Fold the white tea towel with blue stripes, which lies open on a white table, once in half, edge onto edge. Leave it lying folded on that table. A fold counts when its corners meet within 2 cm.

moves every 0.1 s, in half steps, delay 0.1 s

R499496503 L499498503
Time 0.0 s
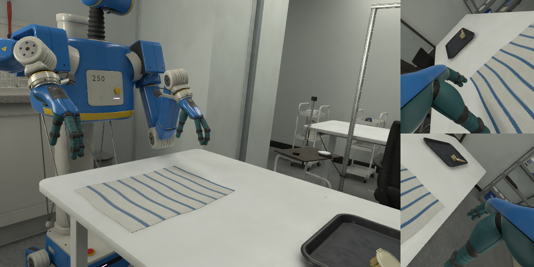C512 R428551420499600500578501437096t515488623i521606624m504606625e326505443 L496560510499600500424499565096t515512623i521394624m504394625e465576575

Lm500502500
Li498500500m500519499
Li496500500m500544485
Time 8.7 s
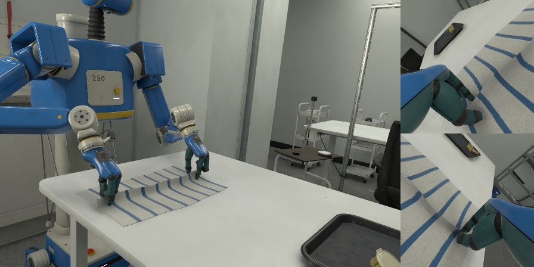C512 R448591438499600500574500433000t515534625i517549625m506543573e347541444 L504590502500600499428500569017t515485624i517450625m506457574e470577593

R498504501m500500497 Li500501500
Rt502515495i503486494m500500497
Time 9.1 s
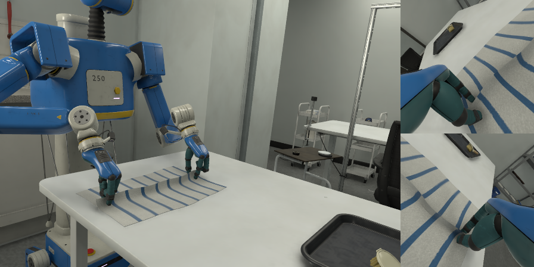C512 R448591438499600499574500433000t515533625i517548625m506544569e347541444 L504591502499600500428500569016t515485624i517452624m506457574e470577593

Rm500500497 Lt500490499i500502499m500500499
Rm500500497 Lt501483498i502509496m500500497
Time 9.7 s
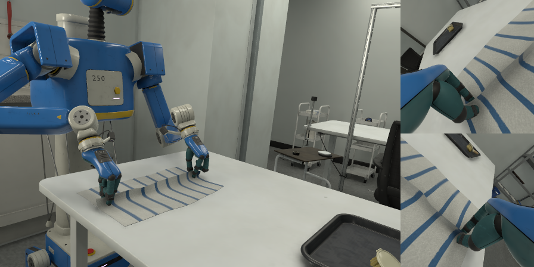C512 R448591438499600500574500433000t515533625i517548625m506544564e347541444 L504591502499600500428499569001t515473624i518458622m506456571e470577593

R494462501m500501499 L499462505t502487497m500500497
R490452503 L496454509m500500497
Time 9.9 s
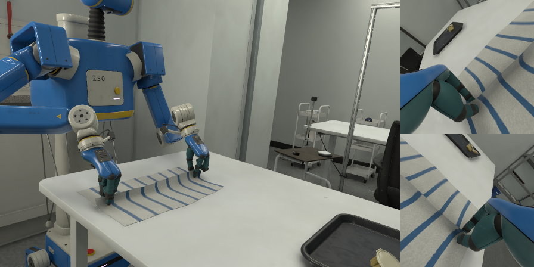C512 R447590438499600500574501433000t515533625i517548625m506545563e346539443 L504588502499600500427499569000t514472624i518457623m506456569e471577592

R491456505 L496460509m500500497
R493470504t501516495 L498468508m500500497
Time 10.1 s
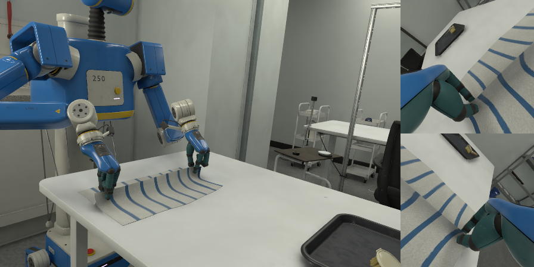C512 R446585438499600500574500433000t515533625i517548624m506545563e346537442 L503584503499600499428500569000t514471624i518457623m506456567e472576591

R498484501 L501482506m500500497
Lm500499498
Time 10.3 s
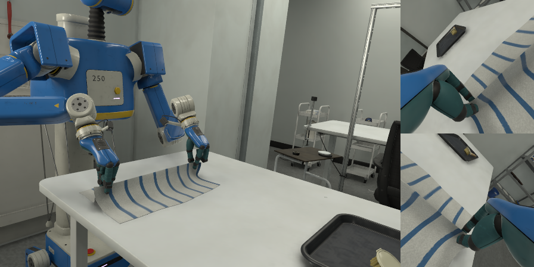C512 R446583438499600500574500433000t515533625i517548624m506545563e346536442 L503581504499600500428500569000t514471624i518457623m506456565e472576591

Lm500499498
R497498499500500500500
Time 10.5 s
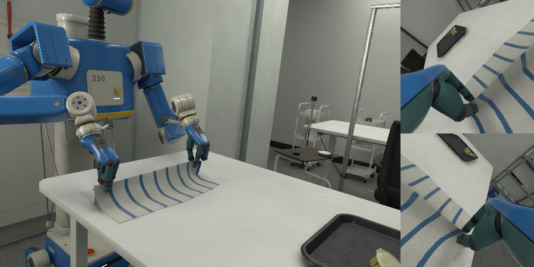C512 R446582438499600500574500433000t515533625i517548624m506545563e346536442 L503581504499600500428500569000t514471624i518457623m506456564e473576591

hold
hold
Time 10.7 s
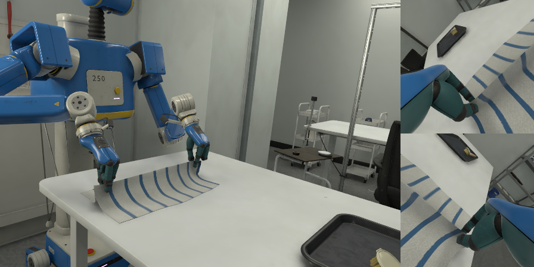C512 R446582438499600500574500433000t515533625i517548624m506545563e345536442 L503581504499600500428500569000t514471624i518457623m506455563e473576591

R493488504 L495488508
R484472512 L487474517
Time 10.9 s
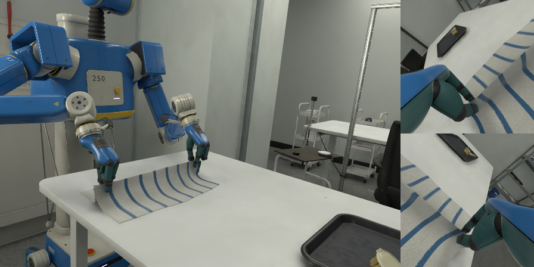C512 R446582438499600500574500433000t515533625i517548624m506545563e345536442 L503581504499600500428500569000t514471624i518457623m506455563e473576591

R475450520498500501500 L478452525
R468432529 L475436532
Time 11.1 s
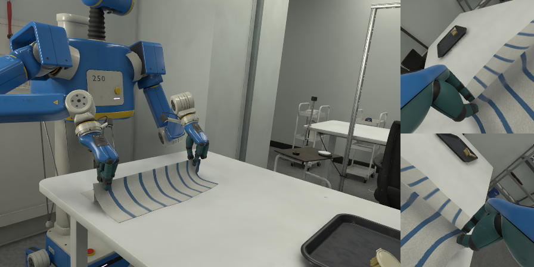C512 R445579439499600500574500433000t515533625i517548624m506545563e344534441 L502578505499600499428500569000t514471624i518457623m506455563e473576591

R472420527 L479424527
R480416517 L488420519502500499500
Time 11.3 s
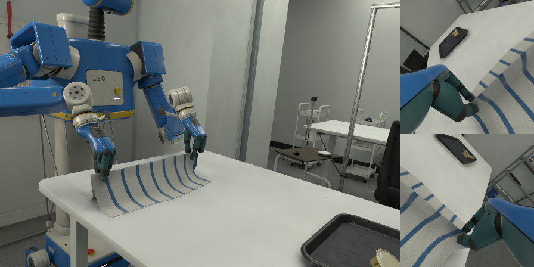C512 R442572442499600499574500433000t515533625i517548624m506545563e342530440 L499572508499600499427500569000t514471624i518457623m506455563e474575589

R496422500e508456483 L501424506
R512434486 L513434494
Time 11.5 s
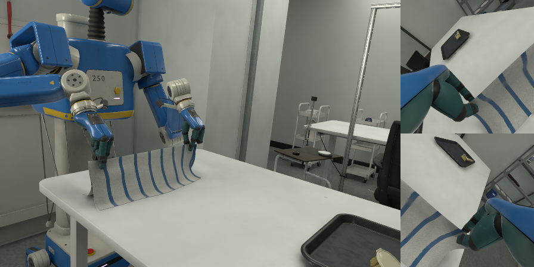C512 R440565444499600499574500433000t515533625i517548624m506545563e342526439 L498564509500600499428500569000t514471624i518457623m506455563e477573585

R526464473502500503500 L527464483503500501500
R535498465506500506500 L538498474505500504500
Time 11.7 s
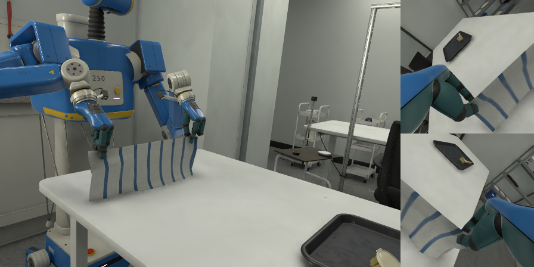C512 R442559442499600499574500433000t515533625i517548624m506545563e345524437 L499559508500600500427500569000t515471624i518457623m506455563e480570581

R537532461508500509500 L542532470507500507500
R539552460508500509500 L541550468509500511500
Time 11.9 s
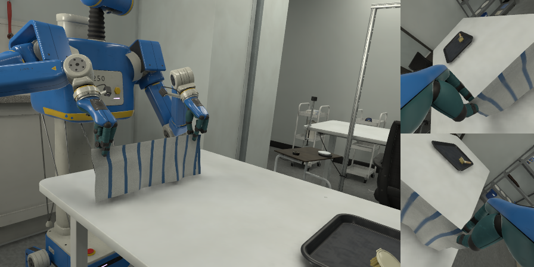C512 R445560439497600502574503433000t515533625i517548624m506545563e349526437 L503559505498600502428498569000t515471624i518457623m506455563e481569579

R540558462509500511500 L543556467509500511500
R542556461509500511500 L546556465509500511500
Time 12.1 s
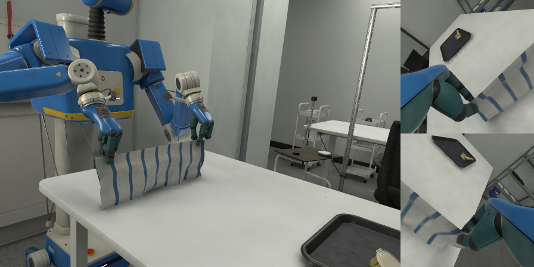C512 R449566435494600505574508433000t515533625i517548624m506545563e353529437 L506565501494600505428492569000t515471624i518457623m506455563e481569577

R547554457509500511500 L550556460511500510500e527478483
R547552455509500511500 L552554459511502510500e539466483
